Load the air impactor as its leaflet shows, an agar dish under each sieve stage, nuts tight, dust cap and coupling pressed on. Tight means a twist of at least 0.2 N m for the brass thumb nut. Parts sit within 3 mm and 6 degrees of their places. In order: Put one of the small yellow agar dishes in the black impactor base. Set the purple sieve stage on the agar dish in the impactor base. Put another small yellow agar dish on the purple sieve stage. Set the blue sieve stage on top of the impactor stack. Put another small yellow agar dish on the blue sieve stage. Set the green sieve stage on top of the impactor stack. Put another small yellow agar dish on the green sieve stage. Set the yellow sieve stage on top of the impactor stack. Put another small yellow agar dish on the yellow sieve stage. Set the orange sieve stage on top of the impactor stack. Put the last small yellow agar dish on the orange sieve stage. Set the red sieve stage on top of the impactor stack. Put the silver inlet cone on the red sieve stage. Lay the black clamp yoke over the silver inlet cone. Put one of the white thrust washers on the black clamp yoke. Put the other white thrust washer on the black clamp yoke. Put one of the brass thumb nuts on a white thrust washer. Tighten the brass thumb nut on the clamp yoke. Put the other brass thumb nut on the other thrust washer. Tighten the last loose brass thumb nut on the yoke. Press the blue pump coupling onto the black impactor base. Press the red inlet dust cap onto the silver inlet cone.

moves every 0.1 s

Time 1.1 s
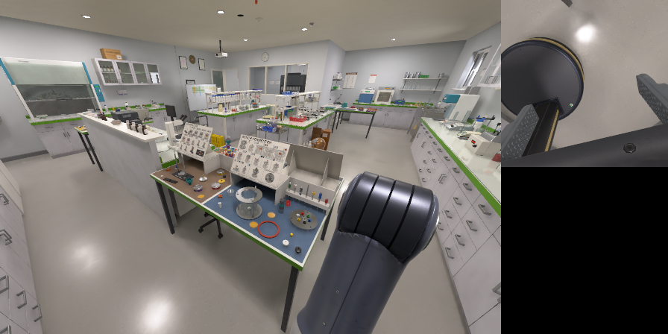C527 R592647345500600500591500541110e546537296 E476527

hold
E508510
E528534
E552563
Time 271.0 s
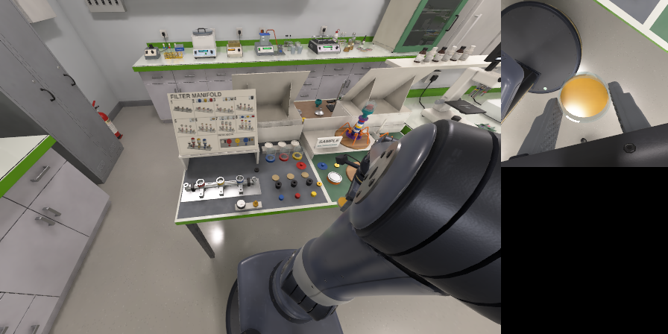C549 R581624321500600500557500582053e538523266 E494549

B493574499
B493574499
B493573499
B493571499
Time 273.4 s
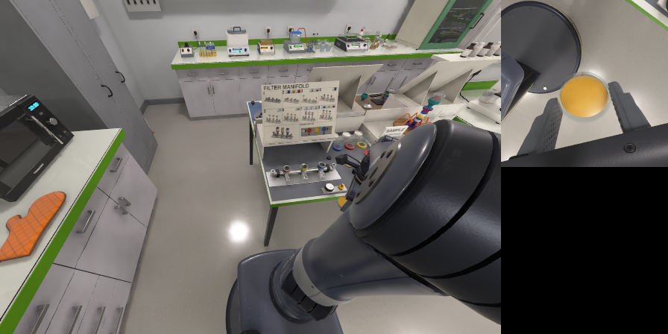C549 R580624321500600500557500582053e534523265 E494549

B500512484
B500518477
B500523471
B500528464
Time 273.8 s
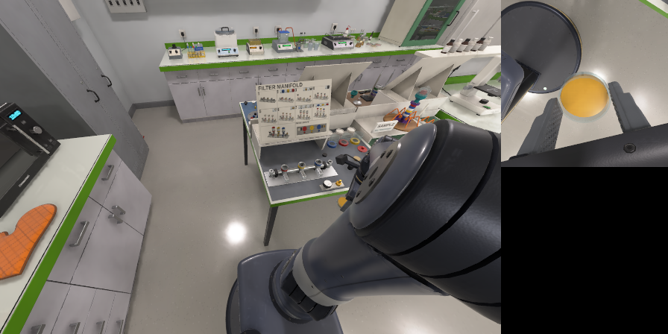C549 R581624321500600500557500582053e535523266 E494549

B500533458
B501538451
B501542446
B501545441
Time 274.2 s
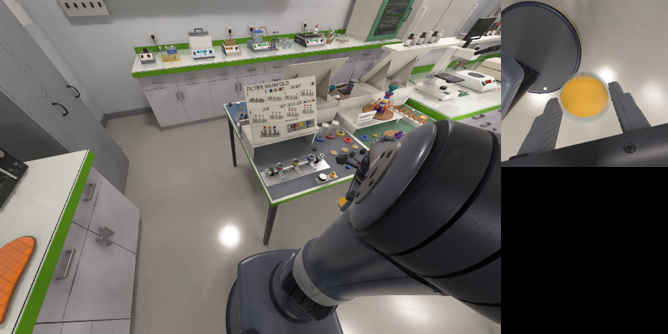C549 R581624321500600500557500582053e536523266 E494549

B502549437
B502553431
B503557427
B503558425
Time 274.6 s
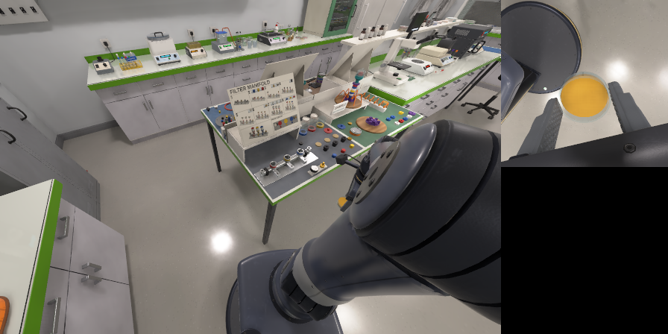C549 R581624321500600500557500582053e534523266 E494549

B503561421
B503562420
B503564419
B503566415
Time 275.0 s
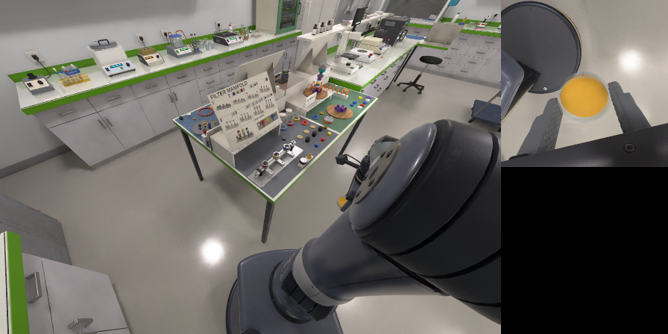C549 R581624321500600500557500582053e533523266 E494549

B504566415
B504565416
B504565415
B503564417
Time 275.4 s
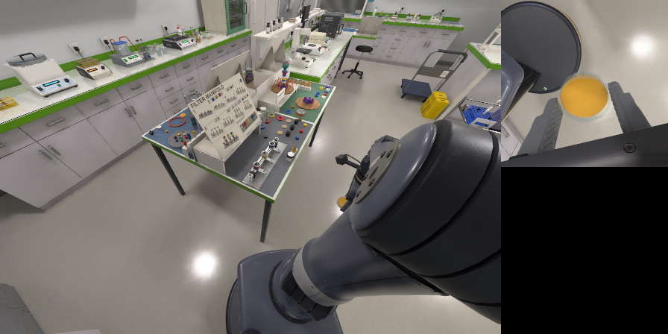C549 R581624321500600500557500582053e537523266 E494549

B503562420
B503561421
B503558426
B502556428
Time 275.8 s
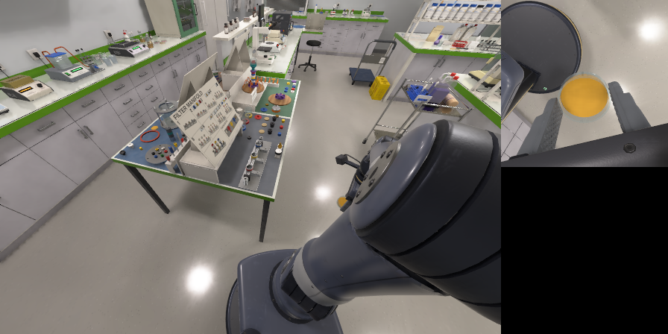C549 R581624321500600500557500582053e537523266 E494549

B502552432
B502550435
B501546441
B501542446
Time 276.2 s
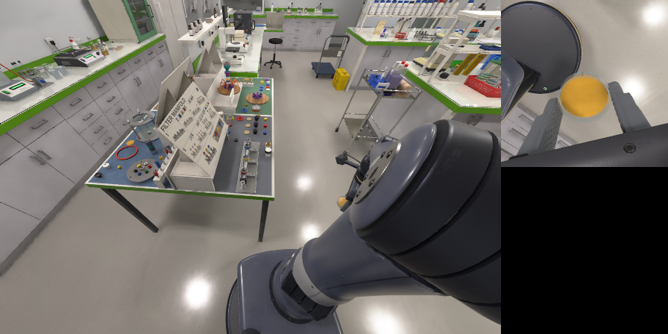C549 R581624321500600500557500582053e536523266 E494549

B501537452
B501533458
B500528464
B500523470
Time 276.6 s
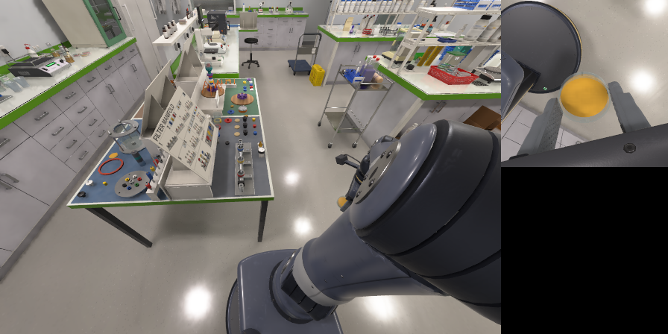C549 R581624321500600500557500582053e535523266 E494549

B500517477
B500512484
B500507490
B500504497
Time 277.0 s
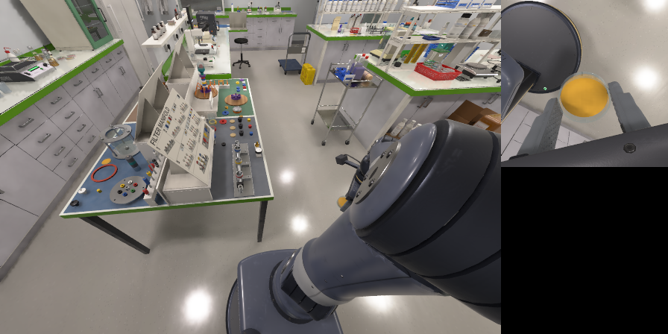C549 R581624321500600500557500582053e534523265 E494549

B500504500
B500507500
B500512500
B500518500
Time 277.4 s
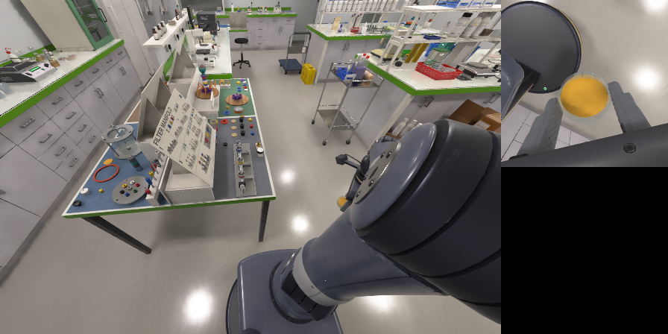C549 R580624321500600500557500582053e534523265 E494549

B500523500
B500527500
B500531500
B500535500
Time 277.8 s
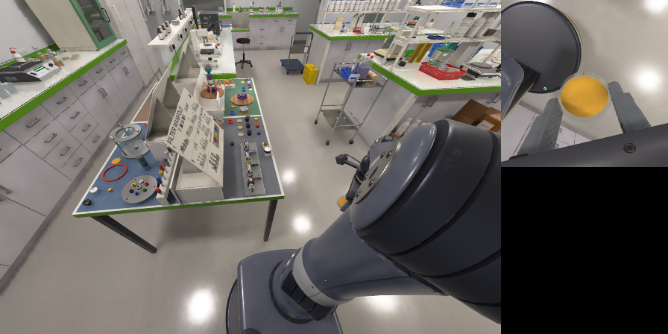C549 R581624321500600500557500582053e535523266 E494549

B500540500
B500543500
B500547500
B500551500
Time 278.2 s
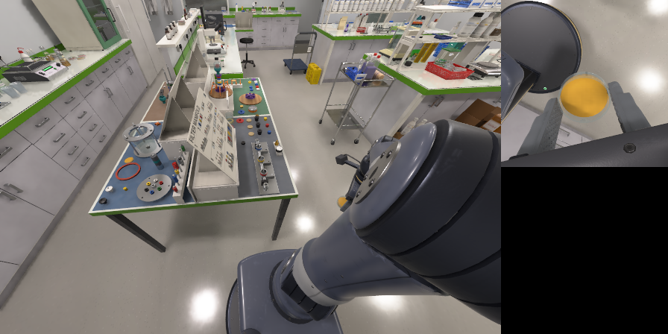C549 R580624321500600500557500582053e536523266 E494549

B500555499
B500557499
B500561500
B500562500
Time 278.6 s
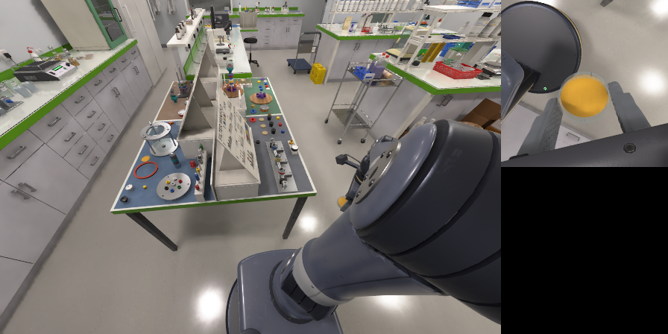C549 R581624321500600500557500582053e537523266 E494549

B500565500
B500568500
B500571499
B500571499
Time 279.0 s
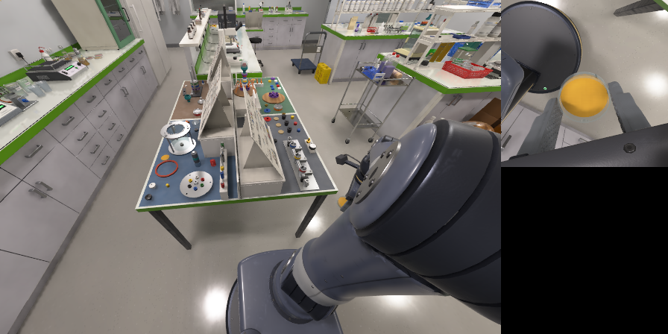C549 R581624321500600500557500582053e538523266 E494549

B500572500
B500573500
B500575499
B500575499
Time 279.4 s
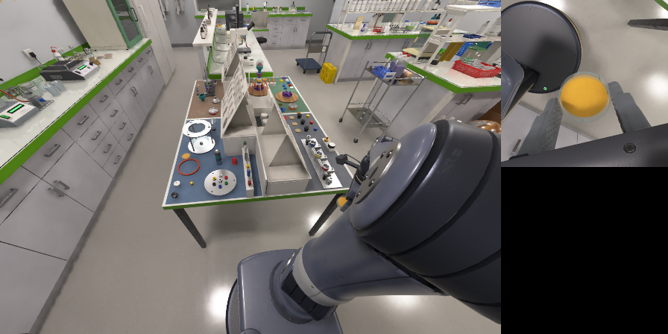C549 R581624321500600500557500582053e538523266 E494549

B500575500
B500575500
B500575500
B500573500
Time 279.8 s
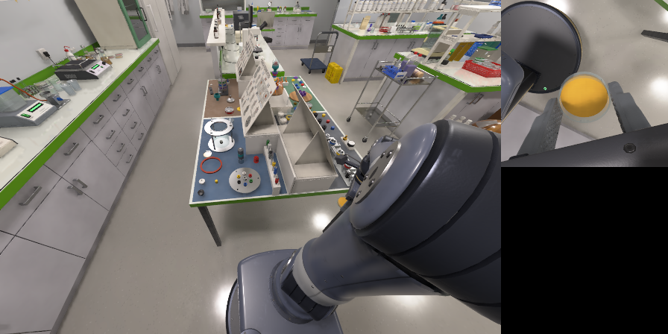C549 R581624321500600500557500582053e538523266 E494549

B500572499
B500572499
B500571500
B500568500
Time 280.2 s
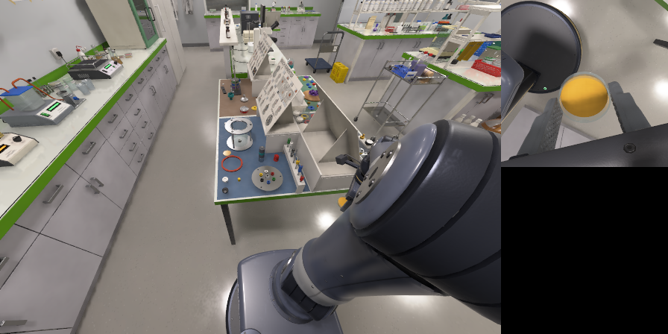C549 R581624321500600500557500582053e538523266 E494549

B500566499
B500563499
B500560500
B500558500
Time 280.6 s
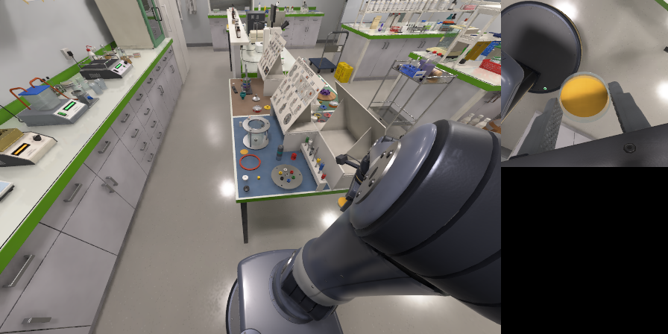C549 R581624321500600500557500582053e537523266 E494549

B500555500
B500551500
B500548500
B500544500
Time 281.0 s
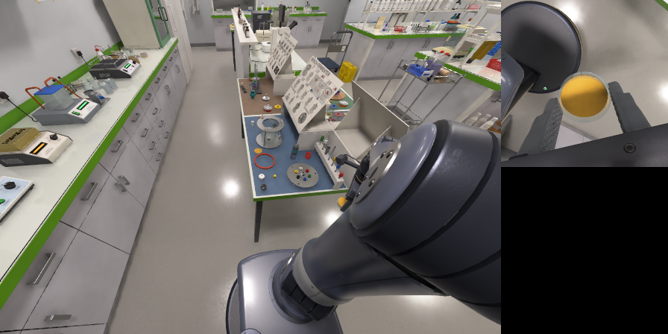C549 R581624321500600500557500582053e536523266 E494549

B500539500
B500535499
B500532499
B500527500
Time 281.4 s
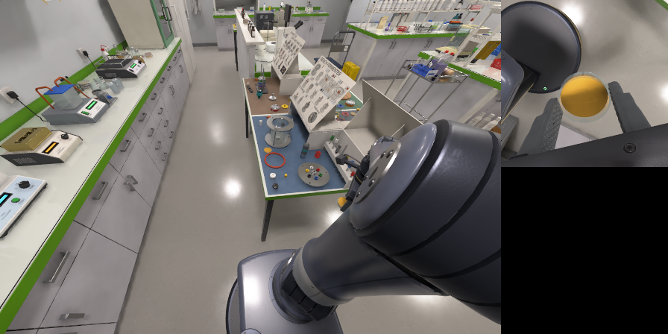C549 R581624321500600500557500582053e536523266 E494549

B500521500
B500517500
B500513500
B500508500
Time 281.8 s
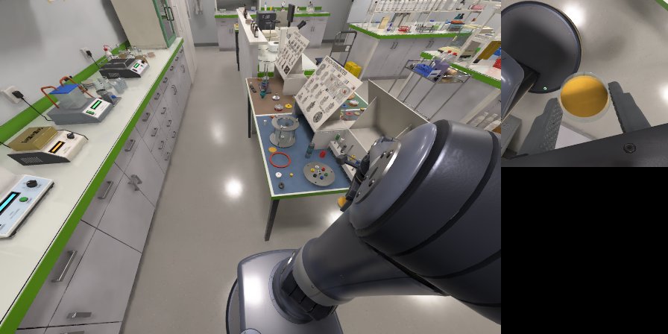C549 R581624321500600500557500582053e534523265 E494549

B500504500
B500503497
B500506491
B501512484
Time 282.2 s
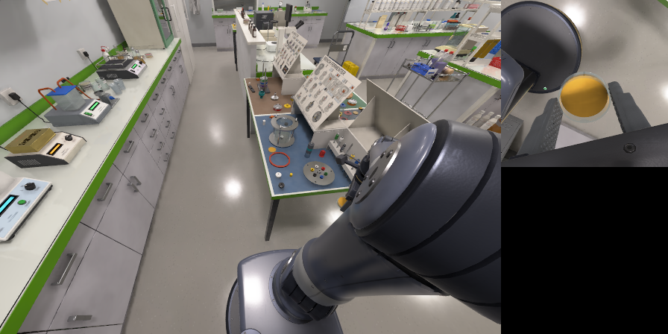C549 R581624321500600500557500582053e533523265 E494549

B501517478
B501521471
B501526465
B502531459
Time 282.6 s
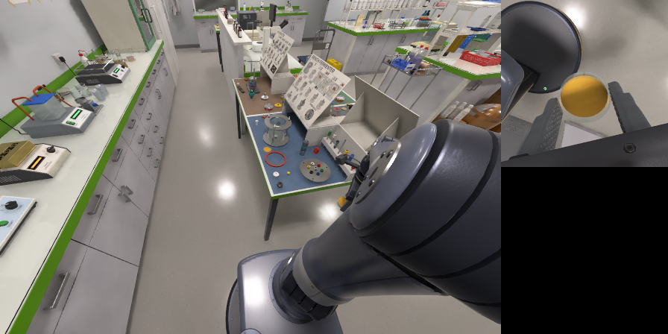C549 R581624321500600500557500582053e535523266 E494549

B503536452
B503540446
B503543442
B504547437
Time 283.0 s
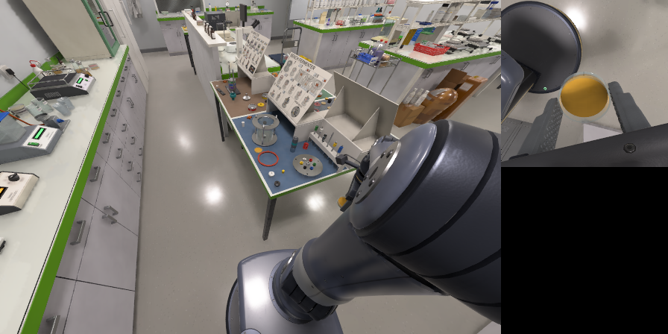C549 R581624321500600500557500582053e536523266 E494549

B504550432
B505553428
B505556424
B506558422
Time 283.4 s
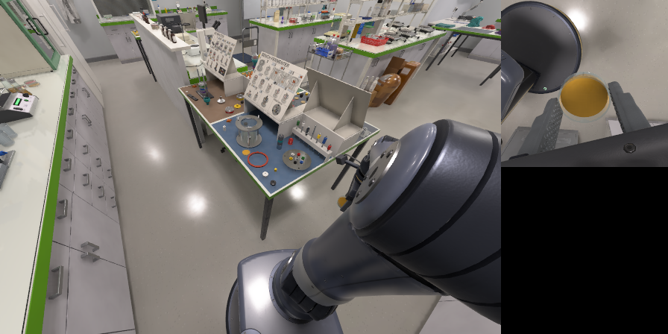C549 R581624321500600500557500582053e536523266 E494549

B506559420
B506561417
B506563415
B506562417
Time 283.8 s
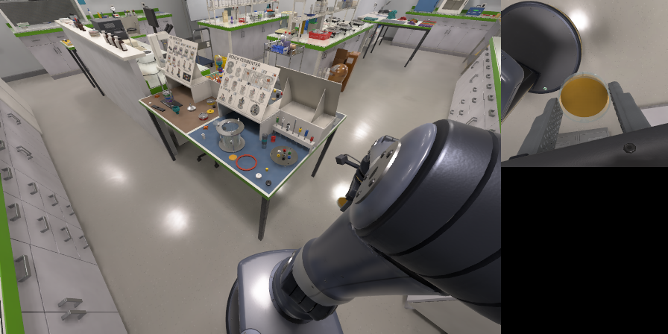C549 R581624321500600500557500582053e537523266 E494549

B506562416
B506561416
B506560418
B506561418
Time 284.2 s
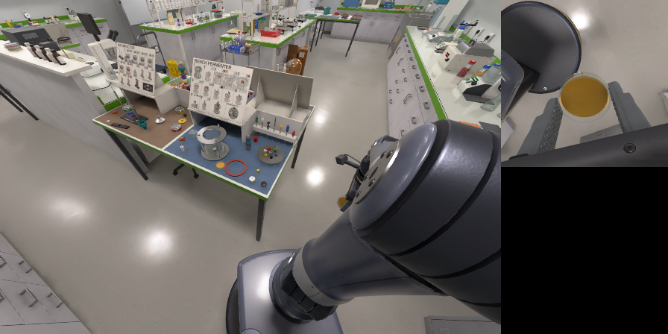C549 R581624321500600500557500582053e534523266 E494549

B506560420
B506557423
B505555426
B504551431
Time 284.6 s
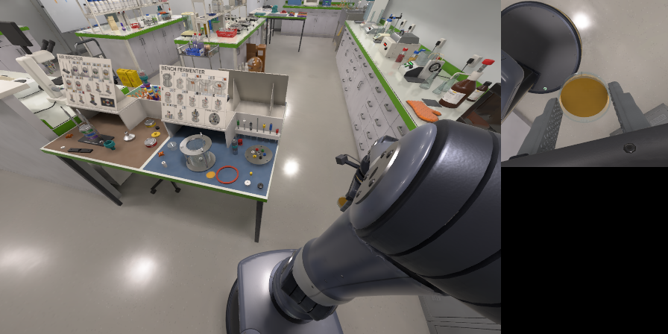C549 R581624321500600500557500582053e536523266 E494549

B504549434
B504545439
B504542443
B503537450
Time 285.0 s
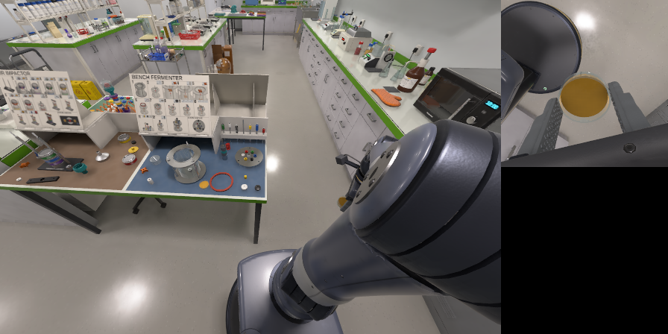C549 R581624321500600500557500582053e536523266 E494549

B502533455
B501529461
B501524468
B501519474
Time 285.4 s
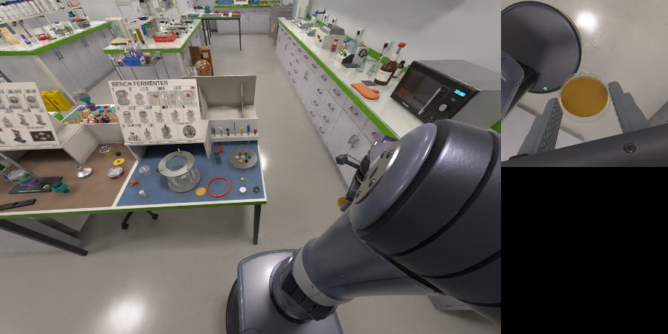C549 R581624321500600500557500582053e535523266 E494549

B501514480
B501510487
hold
hold
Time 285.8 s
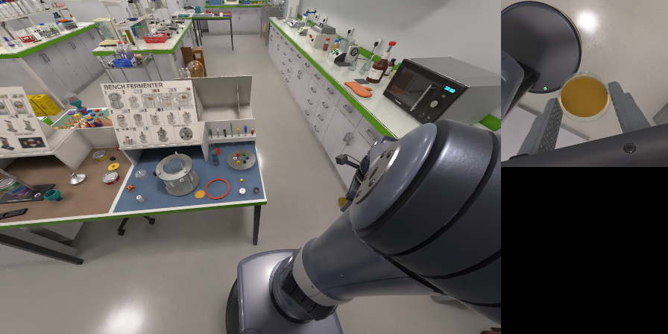C549 R581624321500600500557500582053e534523265 E494549

hold
hold
hold
B500501500
B501504500
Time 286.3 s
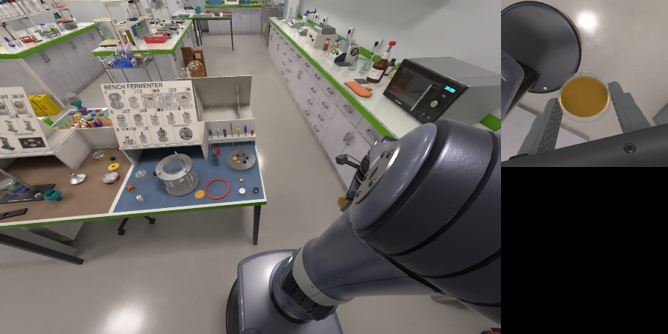C549 R581624321500600500557500582053e534523265 E494549

B501508500
B502514500
B503519500
B504524499
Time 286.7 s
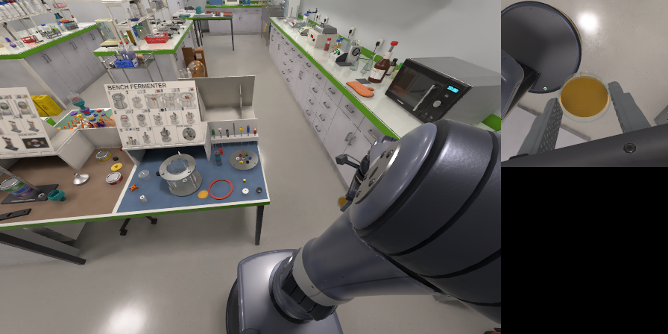C549 R581624321500600500557500582053e534523265 E494549

B504528499
B504533500
B505538500
B506543499
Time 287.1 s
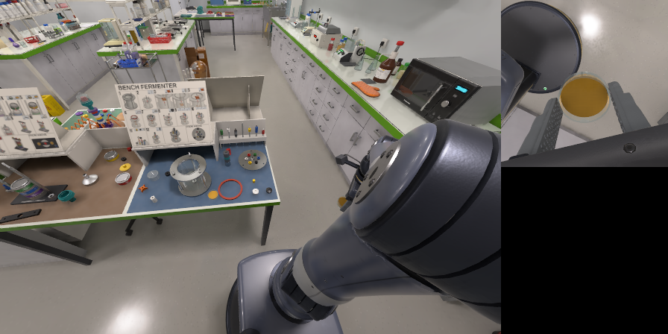C549 R581624321500600500557500582053e531523266 E494549

B507546499
B508549500
B508554500
B508557499
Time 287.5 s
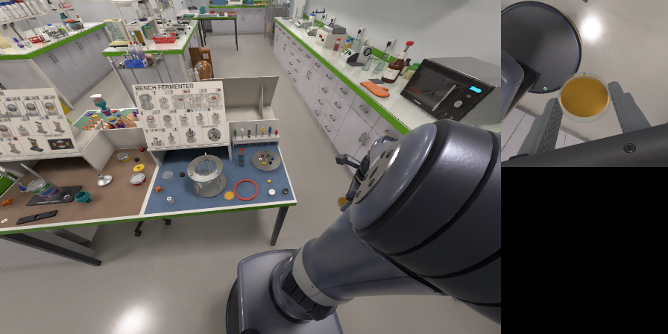C549 R581624321500600500557500582053e533523265 E494549

B509560499
B509563499
B509566499
B510569499
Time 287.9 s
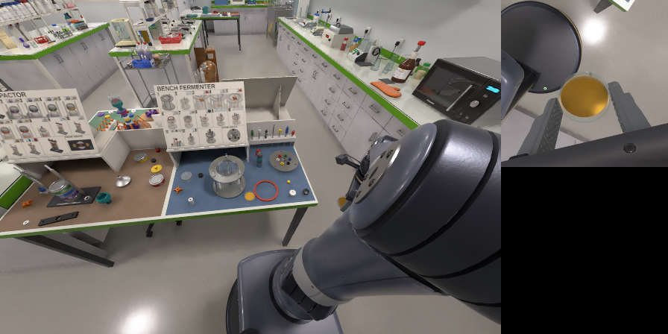C549 R581624321500600500557500582053e530523265 E494549

B510570500
B510571500
B511573499
B511574499
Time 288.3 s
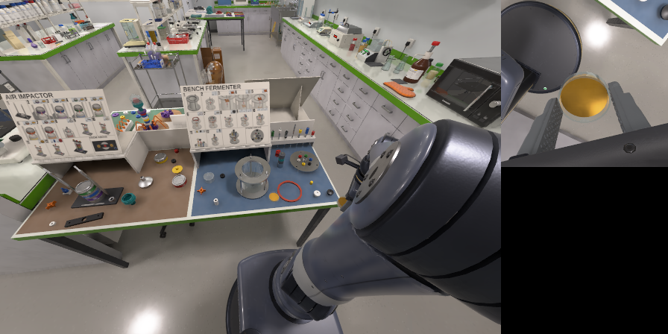C549 R581624321500600500557500582053e534523266 E494549

B511574499
B511573499
B511573499
B510573499
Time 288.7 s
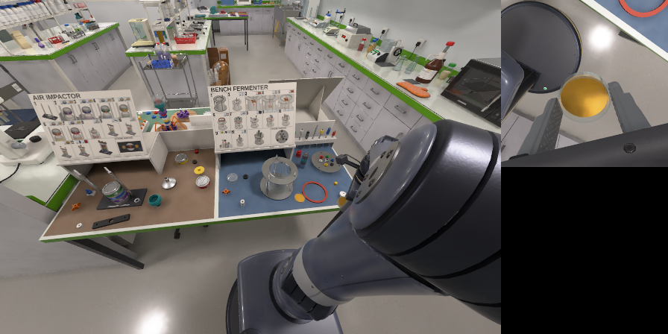C549 R581624321500600500557500582053e534523265 E494549

B510573499
B510570499
B511570499
B510568500
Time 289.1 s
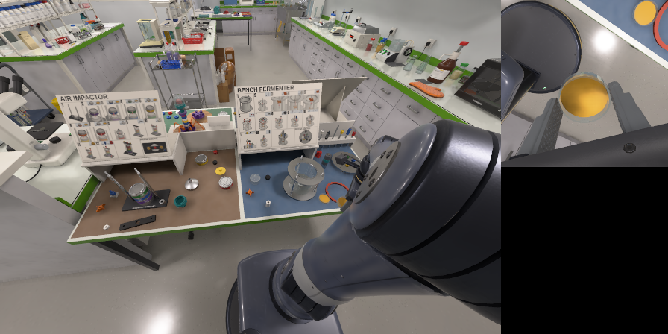C549 R581624321500600500557500582053e534523265 E494549

B509566500
B509563499
B509560499
B508557499
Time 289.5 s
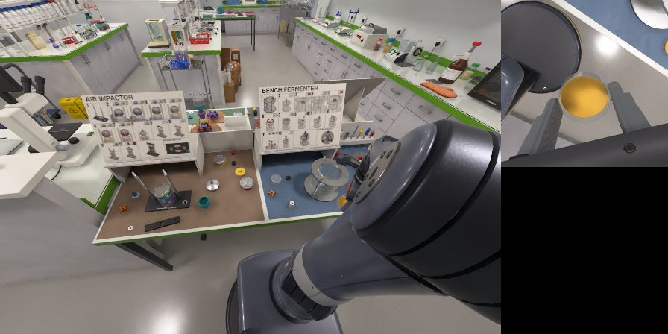C549 R581624321500600500557500582053e534523265 E494549

B508554499
B507549500
B507545500
B506541499
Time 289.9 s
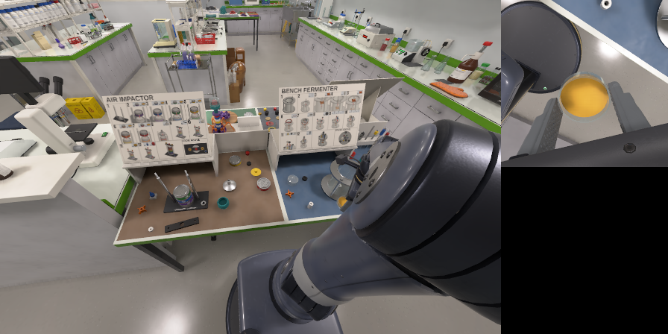C549 R581624321500600500557500582053e534523265 E494549

B505537499
B505532500
B504527500
B503523500
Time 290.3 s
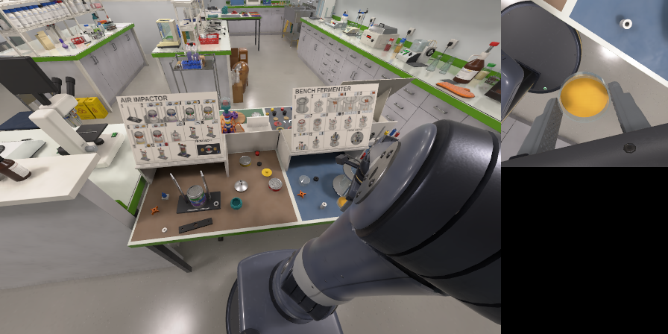C549 R581624321500600500557500582053e533523265 E494549

B503518500
B502513500
B501508500
hold
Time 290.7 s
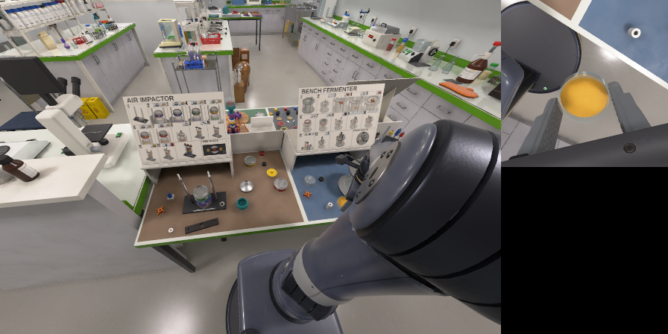C549 R581624321500600500557500582053e534523265 E494549

hold
R499500501
R487498503
R474497506
